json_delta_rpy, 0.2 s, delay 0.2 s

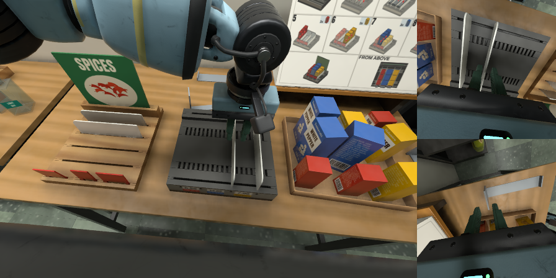R 511 -577 952, 0 0 -100, -100 2 0, 26. L 441 -38 952, -1 0 -100, 1 100 0, 20. Base. Camera 196 6 1273, 58 5 -81, 8 -100 0

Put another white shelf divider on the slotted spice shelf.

{"left": {"position": {"x": 0.5, "y": 4.1, "z": 4.2}, "grip": 0.21}}
